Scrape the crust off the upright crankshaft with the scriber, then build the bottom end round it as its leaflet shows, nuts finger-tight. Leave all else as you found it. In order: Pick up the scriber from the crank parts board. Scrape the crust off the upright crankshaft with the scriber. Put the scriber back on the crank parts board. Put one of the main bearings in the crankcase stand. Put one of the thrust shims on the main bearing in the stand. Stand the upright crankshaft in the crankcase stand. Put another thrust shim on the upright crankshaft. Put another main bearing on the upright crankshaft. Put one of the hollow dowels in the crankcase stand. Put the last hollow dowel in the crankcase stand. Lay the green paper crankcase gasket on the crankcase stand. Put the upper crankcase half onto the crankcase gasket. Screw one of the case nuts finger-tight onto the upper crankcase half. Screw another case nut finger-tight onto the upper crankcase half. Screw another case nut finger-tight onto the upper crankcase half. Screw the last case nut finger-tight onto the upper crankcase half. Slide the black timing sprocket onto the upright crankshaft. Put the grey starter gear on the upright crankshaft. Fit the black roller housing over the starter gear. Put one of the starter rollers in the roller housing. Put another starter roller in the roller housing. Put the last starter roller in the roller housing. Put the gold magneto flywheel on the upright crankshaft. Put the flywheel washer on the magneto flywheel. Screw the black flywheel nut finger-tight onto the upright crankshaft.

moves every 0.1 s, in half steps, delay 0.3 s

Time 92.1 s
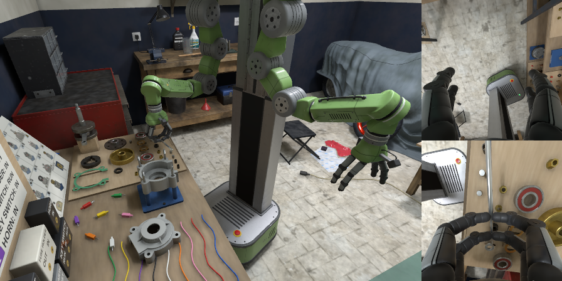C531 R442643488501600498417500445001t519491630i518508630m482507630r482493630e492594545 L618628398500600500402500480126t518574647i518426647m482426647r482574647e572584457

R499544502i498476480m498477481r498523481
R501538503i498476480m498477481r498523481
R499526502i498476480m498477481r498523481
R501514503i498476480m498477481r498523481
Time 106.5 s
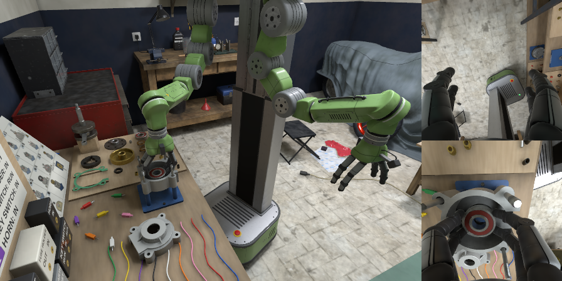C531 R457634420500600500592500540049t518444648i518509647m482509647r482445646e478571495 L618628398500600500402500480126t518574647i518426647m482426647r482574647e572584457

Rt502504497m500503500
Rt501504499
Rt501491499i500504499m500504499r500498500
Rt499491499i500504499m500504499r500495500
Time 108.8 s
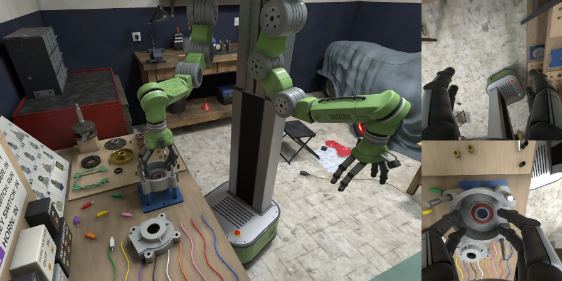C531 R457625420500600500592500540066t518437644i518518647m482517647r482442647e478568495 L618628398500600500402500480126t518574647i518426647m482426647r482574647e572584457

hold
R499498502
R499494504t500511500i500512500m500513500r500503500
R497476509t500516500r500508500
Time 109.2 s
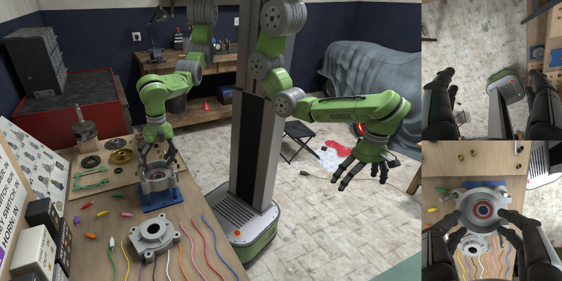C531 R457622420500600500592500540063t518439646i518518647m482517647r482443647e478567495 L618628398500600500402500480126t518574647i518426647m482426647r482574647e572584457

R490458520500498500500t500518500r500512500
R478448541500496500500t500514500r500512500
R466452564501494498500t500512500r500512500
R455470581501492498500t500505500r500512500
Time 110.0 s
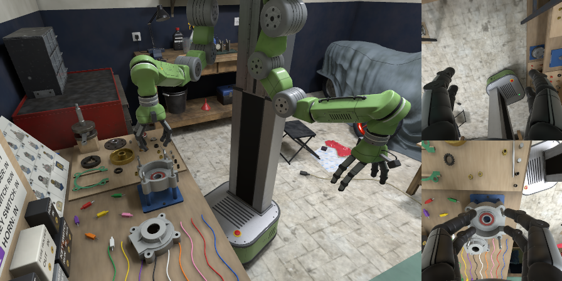C531 R449611434500600499590500544048t518466647i518530647m482530647r482463647e477565503 L618628398500600500402500480126t518574647i518426647m482426647r482574647e572584457

R451534593503490499500e506512560
R453540591502490501500e508514554
R454544590502492501500m500502500e511518551
R457552587502492501500e511522545
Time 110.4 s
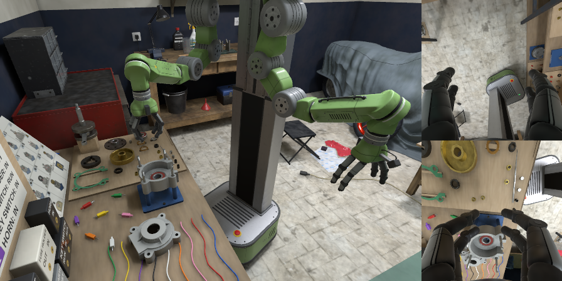C531 R438615454500600499586500551040t518471646i518526646m482527646r482469646e477569517 L618628398500600500402500480126t518574647i518426647m482426647r482574647e572584457

R459554583502490501500e513520541
R462562580501490503500
R464568574499492502500
R470570564500494500500
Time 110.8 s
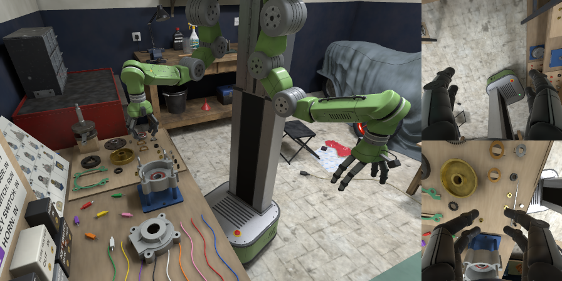C531 R429625471501600500583500556044t518470647i518530646m482530647r482470647e478572528 L618628398500600500402500480126t518574647i518426647m482426647r482574647e572584457

R477568551502496501500
R485558535501496503500
R492544521
R497524509
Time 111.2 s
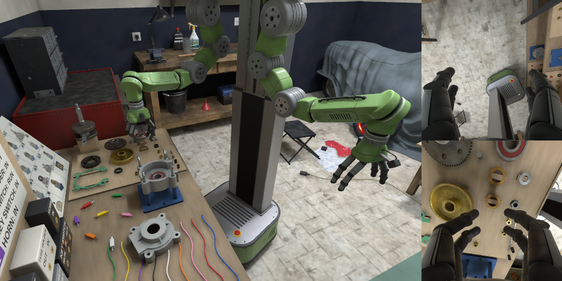C531 R422639486501600500579499561044t518470647i518530646m482530647r482470647e481577535 L618628398500600500402500480126t518574647i518426647m482426647r482574647e572584457

hold
hold
hold
R499512502
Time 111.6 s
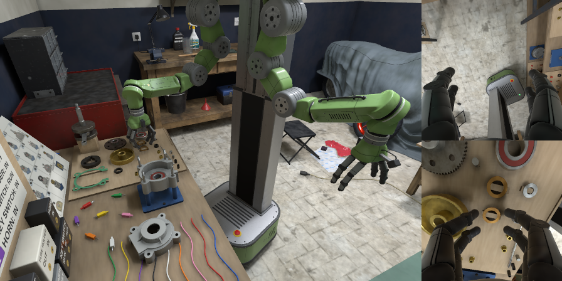C531 R420647489500600500579500562044t518470647i518530646m482530647r482470647e481580536 L618628398500600500402500480126t518574647i518426647m482426647r482574647e572584457

R499526502
R499528502
R499520502
R499510502
hold
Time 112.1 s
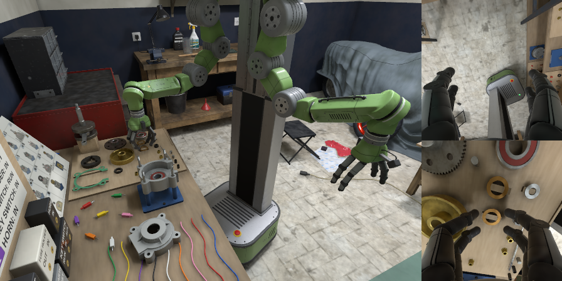C531 R420649489500600500579500562044t518470647i518530646m482530647r482470647e481581536 L618628398500600500402500480126t518574647i518426647m482426647r482574647e572584457

hold
hold
Rt500505500i500495500m500495500r500505500
hold
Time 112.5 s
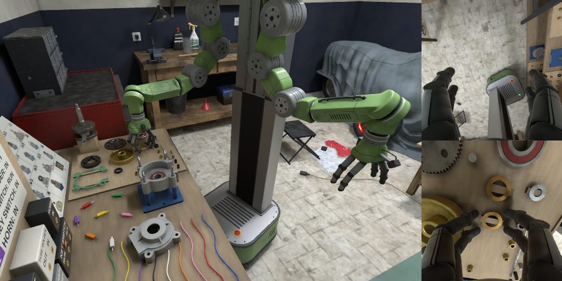C531 R420652489500600500579500562044t518470647i518530646m482530647r482470647e481582536 L618628398500600500402500480126t518574647i518426647m482426647r482574647e572584457

Rt500505500i500495500m500495500r500505500
Rt500505500i500495500m500495500r500505500
Rt500505500i500495500m500495500r500505500
Rt500505500i500495500m500495500r500505500
Rt500505500i500495500m500495500r500505500
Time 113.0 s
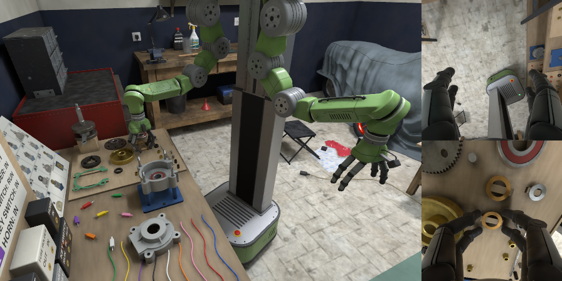C531 R420652489500600500579500562034t518475647i518525646m482525647r482475647e481582536 L618628398500600500402500480126t518574647i518426647m482426647r482574647e572584457

Rt500505500i500495500m500495500r500505500
Rt500505500i500495500m500495500r500505500
Rt500499500i500495500m500500499r500502500
Ri500495500m500501500r500499500
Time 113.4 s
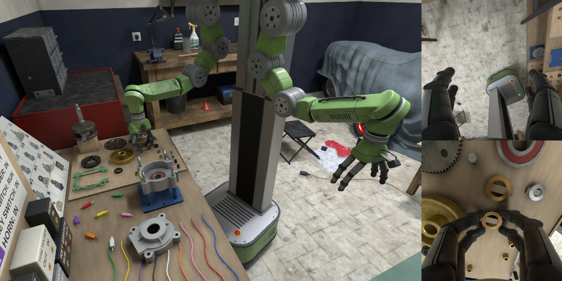C531 R420652489500600500579500562022t518482647i518519646m482520647r482480647e481582536 L618628398500600500402500480126t518574647i518426647m482426647r482574647e572584457

Ri500495500r500499500
Ri500494500
Ri500494500
Rt500501500i500493500
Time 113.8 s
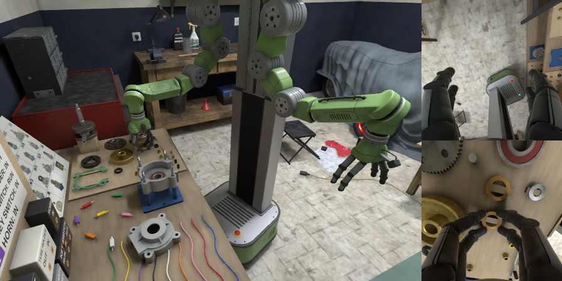C531 R420652489500600500579500562017t518483647i518515647m482519647r482482647e481582536 L618628398500600500402500480126t518574647i518426647m482426647r482574647e572584457

Ri500492499
Ri500496498m500498499r500502499
Rt500505499i500492496m500492498r500508498
R499498502t500507498i500490495m500490497r500511496
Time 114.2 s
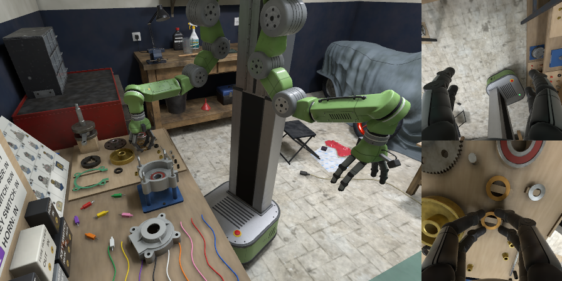C531 R420652489500600500579500562014t518482647i518512648m482519647r482481647e481582536 L618628398500600500402500480126t518574647i518426647m482426647r482574647e572584457

R499488502i500490496r500511497
R499476502
R499462502t500501500i500494498m500497499r500508498
R501466503
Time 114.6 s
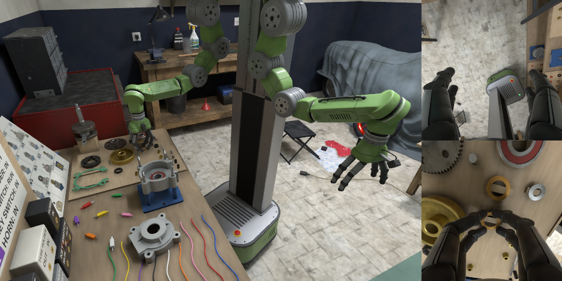C531 R420652489500600500579500562005t518487646i518507646m482514646r482483646e481582536 L618628398500600500402500480126t518574647i518426647m482426647r482574647e572584457

R501482503i500494498m500497499
Rm500496499
Ri500493498
hold
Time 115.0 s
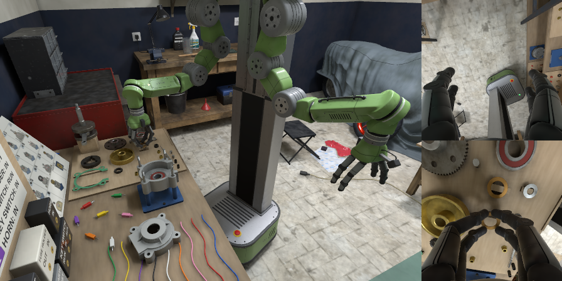C531 R420646489500600500579500562003t518488646i518507646m482513646r482483647e481580536 L618628398500600500402500480126t518574647i518426647m482426647r482574647e572584457

R502492490
R507482470t500502499r500509497
R513468447
R519456430500502500500
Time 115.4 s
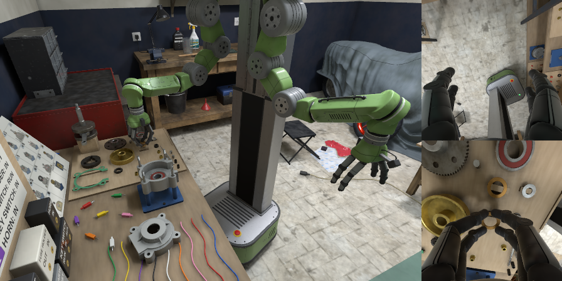C531 R420645489500600500579500562003t518488646i518506646m482513646r482483647e481580536 L618628398500600500402500480126t518574647i518426647m482426647r482574647e572584457

R526448418500504500500
R532446414499504497500
R536446413499504497500
R536446413i500492497m500495498r500510497
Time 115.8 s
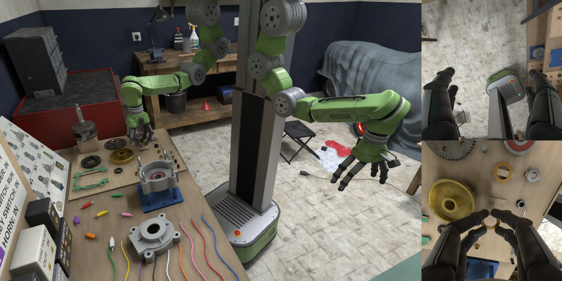C531 R422639479499600500579500561003t519488646i518506647m482513646r482483647e479578532 L618628398500600500402500480126t518574647i518426647m482426647r482574647e572584457

R541448413498504499500i500493497m500496498r500509497
R543452413498504499500
R545456412500504500500
R548460411498504499500e496468437
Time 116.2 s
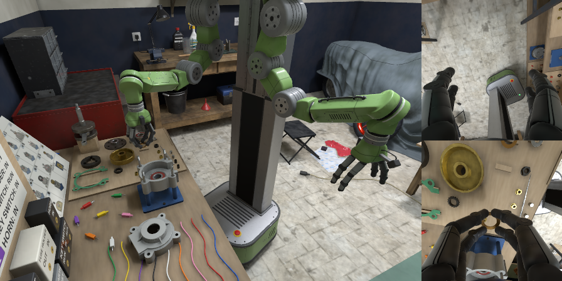C531 R430628461500600500581500559003t519488646i518506647m482513646r482483647e475574522 L618628398500600500402500480126t518574647i518426647m482426647r482574647e572584457

R550466410498504499500e498468435
R550476410t500503499m500495498r500510497e502472432
R548496416498502499500i500492497m500494498r500511497
R546518423498504499500t500504499i500491496m500493498r500512496
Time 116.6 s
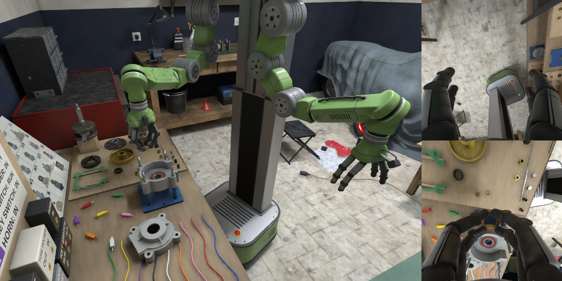C531 R439619442500600501582500557003t519488646i518506646m482513646r482483647e474568509 L618628398500600500402500480126t518574647i518426647m482426647r482574647e572584457

R534536444
R520542469
R508534490i500490496
hold
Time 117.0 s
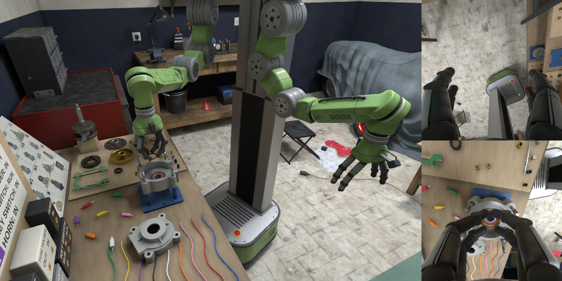C531 R449618423500600501584499555002t519488646i518506646m482513646r482483647e475563495 L618628398500600500402500480126t518574647i518426647m482426647r482574647e572585457

R499504504i500491497m500494498r500511497
Rt499502499i500493497m500496498r500510497
hold
hold
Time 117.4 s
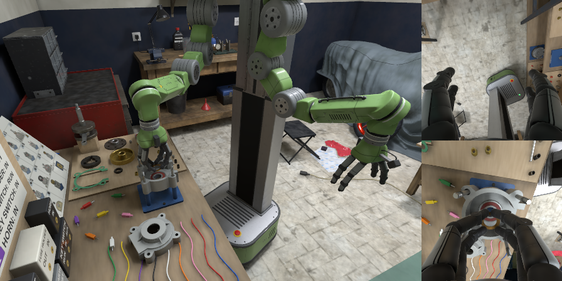C531 R452625419500600501584499554002t519489646i518506646m482512646r482483647e475565492 L618628398500600500402500480126t518574647i518426647m482426647r482574647e572585457

R501516503
R500534504
R500536504
R499526502
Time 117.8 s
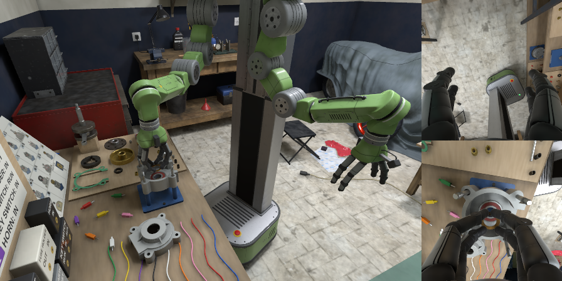C531 R452625419500600500584500554002t519488646i518506646m482512646r482482648e475565492 L618628398500600500402500480126t518574647i518426647m482426647r482574647e572584457

R499512502
R501504503
hold
hold
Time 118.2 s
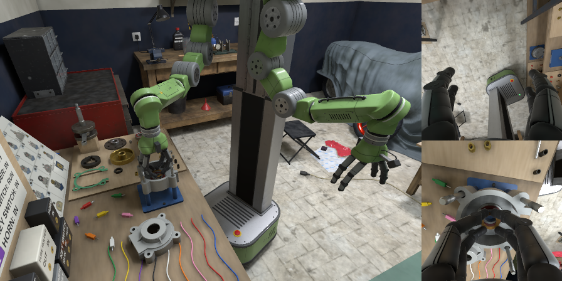C531 R452632419500600500584500555002t519488646i518506646m482512646r482482648e475568492 L618628398500600500402500480126t518574647i518426647m482426647r482574647e572584457

hold
R500502504
R500508504
R500514504
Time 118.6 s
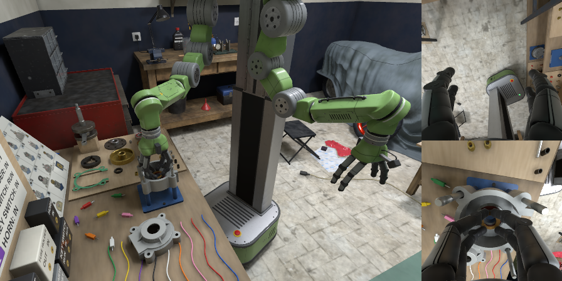C531 R452632419500600500584500555002t519488646i518506646m482512646r482482648e475568492 L618628398500600500402500480126t518574647i518426647m482426647r482574647e572585457

R499510502
hold
Ri500492497m500495498r500511497
Rt500503499i500491497m500494498
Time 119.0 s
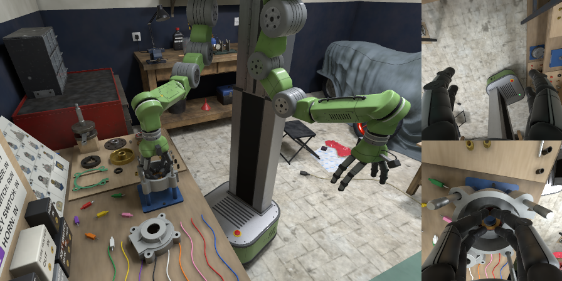C531 R452634419500600500584500554002t519488646i518506646m482513646r482483647e475569493 L618628398500600500402500480126t518574647i518426647m482426647r482574647e572585457

R500500504t500504498i500490496m500493497r500512496
R500492504
R501486503r500513496
R499486502t499502499i500493497m500495498r500510497
hold
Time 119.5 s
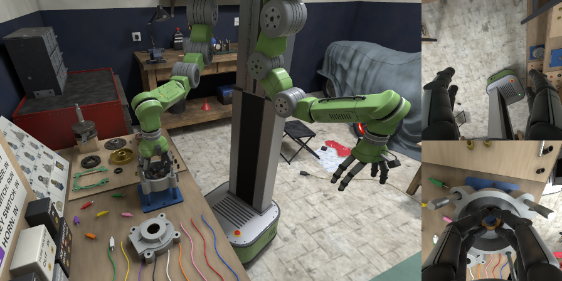C531 R452634419500600500584500554002t519489646i518506647m482513646r482483647e475569493 L618628398500600500402500480126t518574647i518426647m482426647r482574647e572585457

hold
R501498503
hold
hold
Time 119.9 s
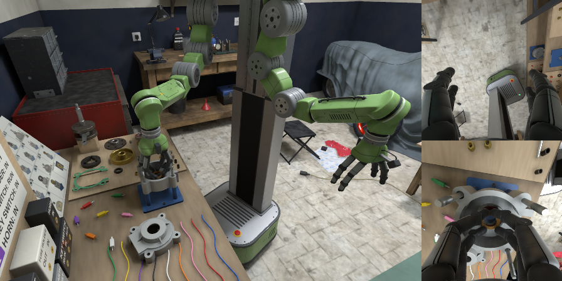C531 R452632419500600500584500555002t519489646i518506647m482513646r482483648e475568493 L618628398500600500402500480126t518574647i518426647m482426647r482574647e572585457

R499502502
R499508502
R499512502
R499508502
R500504504
hold
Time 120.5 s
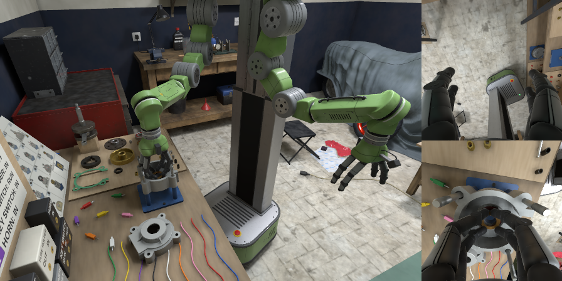C531 R452633419500600500584500554002t519489646i518506647m482513646r482483648e475568492 L618628398500600500402500480126t518574647i518426647m482426647r482574647e572584457

R500502504t499503499i500492497r500511496
R500500504t499504499i500491497m500493498r500512496
R500492504i500490496r500513495
R500484504t499503499i500491497m500494498r500511497
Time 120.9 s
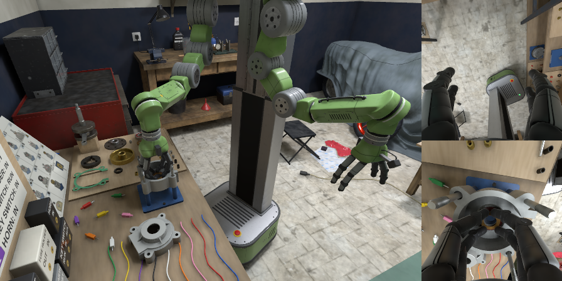C531 R452634419500600500584500554002t519489646i518506647m482513646r482483648e475569492 L618628398500600500402500480126t518574647i518426647m482426647r482574647e572584457

Rt499502499i500493497m500495498r500510497
hold
R501498503
hold
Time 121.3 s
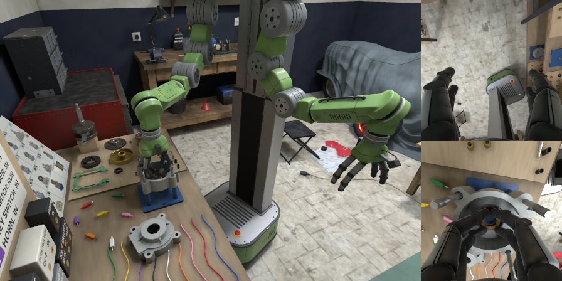C531 R452633419500600500584500554001t519489646i518506647m482512646r482483648e475569493 L618628398500600500402500480126t518574647i518426647m482426647r482574647e572585457

hold
R499498502
hold
R499500502
R499506502
R499512502
R499512502
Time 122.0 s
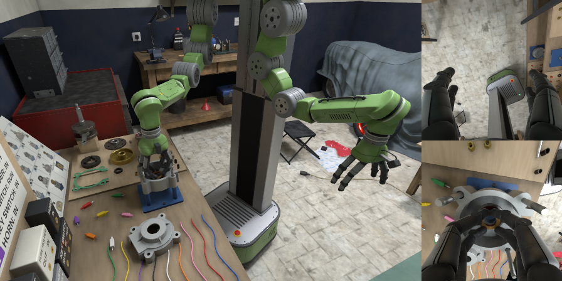C531 R452632419500600500584500555001t519489646i518506647m482512646r482482648e475568492 L618628398500600500402500480126t518574647i518426647m482426647r482574647e572584457

hold
R500502504
Rt499503498i500491496m500494497r500511496
Rt499504498m500493497r500512496
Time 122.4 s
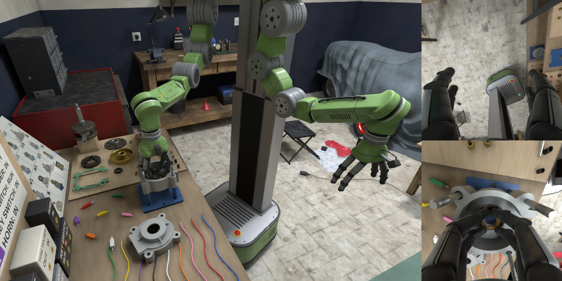C531 R452634418500600500584500554001t519489646i518506647m482512646r482483648e475569492 L618628398500600500402500480126t518574647i518426647m482426647r482574647e572584457

R500498504i500490496r500513496
R500488504
R500484504t499503499i500492497m500494498r500512496
Ri500493497m500496498r500510496
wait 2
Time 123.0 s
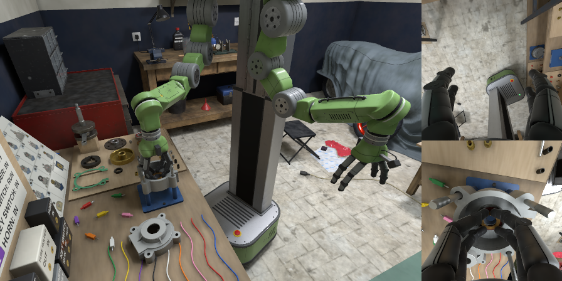C531 R452634419500600500584500554001t519488646i518506647m482512646r482482648e475569492 L618628398500600500402500480126t518574647i518426647m482426647r482574647e572585457

Rr500510497
R501502503
R501508503
R501512503
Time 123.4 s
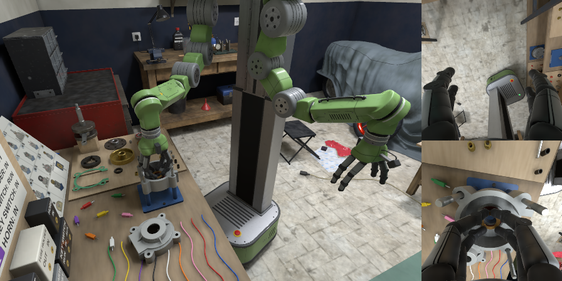C531 R452632419500600500584500555001t519489646i518506647m482512646r482482648e475568492 L618628398500600500402500480126t518574647i518426647m482426647r482574647e572584457

R499508502
hold
hold
R500492504
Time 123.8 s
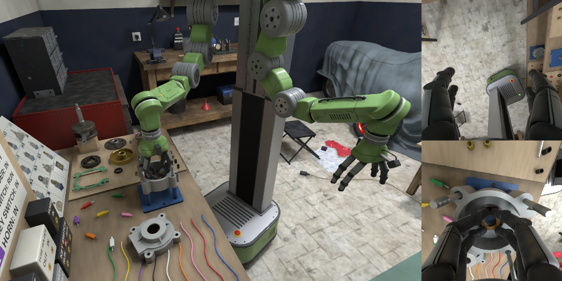C531 R452634419500600500584500554001t519488646i518506647m482512646r482482648e475569492 L618628398500600500402500480126t518574647i518426647m482426647r482574647e572584457

R500486504
R499486502
hold
hold
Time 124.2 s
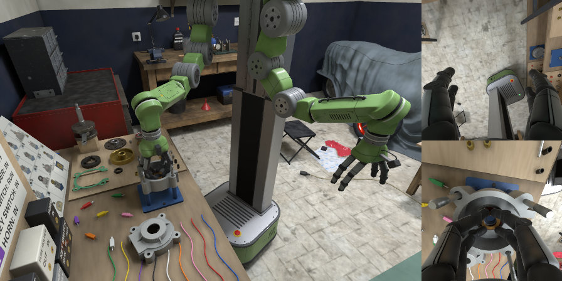C531 R452633419500600500584500554001t519489646i518506647m482513646r482483648e475569492 L618628398500600500402500480126t518574647i518426647m482426647r482574647e572585457

hold
R501502503
R501506503
R501508503
R499506502
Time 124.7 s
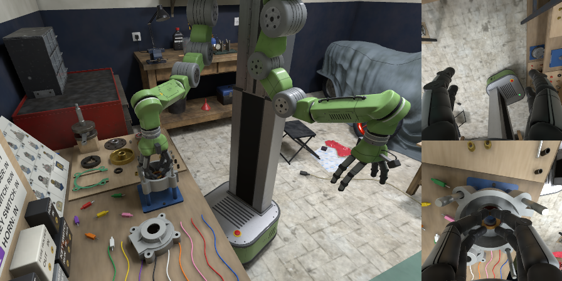C531 R452632419500600500584500555001t519489646i518506647m482513646r482482648e475568492 L618628398500600500402500480126t518574647i518426647m482426647r482574647e572584457

R499504502
hold
hold
R500500504t500502499
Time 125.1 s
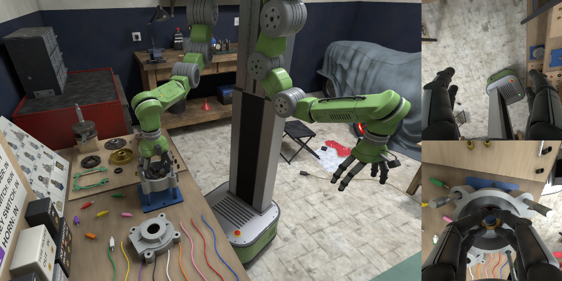C531 R452634419500600500584500554001t519489646i518506647m482513646r482482648e475569492 L618628398500600500402500480126t518574647i518426647m482426647r482574647e572584457

Rt500498499i500499498m500500499r500506497
Rt499492500i500511500m500507500r500498499
Rt499487501i500518500m500512501r500493499
Ri500519501m500512501r500491500
Ri500512500
Rm500503500r500497500
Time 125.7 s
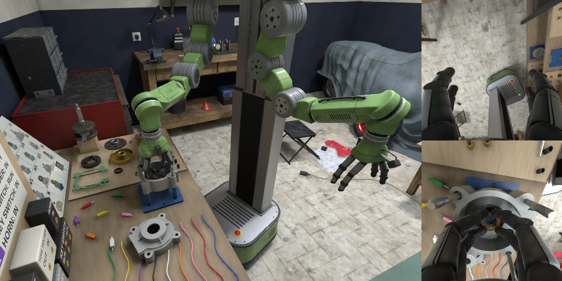C531 R452634419500600500584500554007t519486646i518508646m482514646r482483647e475569492 L618628398500600500402500480126t518574647i518426647m482426647r482574647e572585457

Ri500508501
R502498505
R502488505i500509501
R502478505i500510501
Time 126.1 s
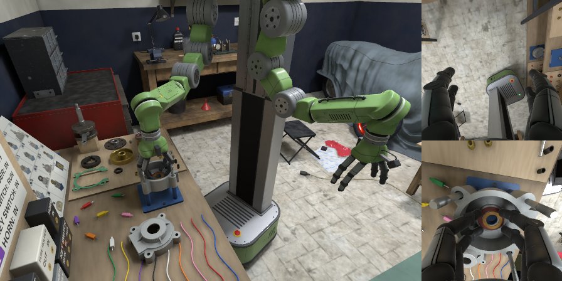C531 R452634418500600500584500555029t518475647i518520646m482525647r482476647e475569492 L618628398500600500402500480126t518574647i518426647m482426647r482574647e572584457

R502466505i500510501
R503456503i500508501
R499454502i500500501
R499464502i500496500
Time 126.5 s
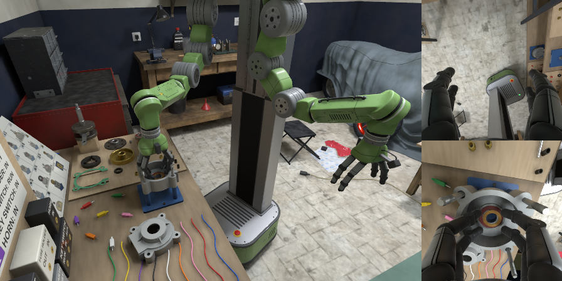C531 R452631419500600500584500555035t518475647i518526646m482525647r482475647e475568492 L618628398500600500402500480126t518574647i518426647m482426647r482574647e572584457

R499478502i500495500
hold
hold
hold
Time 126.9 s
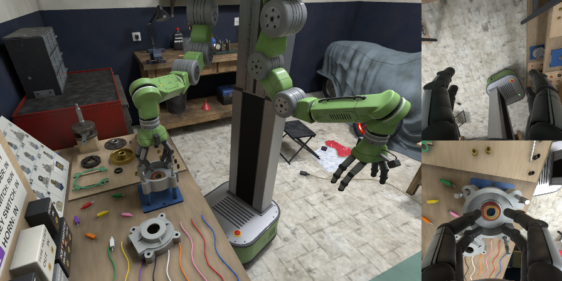C531 R452623419500600500584500554037t518475647i518528647m482525647r482475647e475566492 L618628398500600500402500480126t518574647i518426647m482426647r482574647e572584457

R499498502500474500500
R499498502500446500500
R500498500500434500500
R500500500500434500500
R500498500498434499500
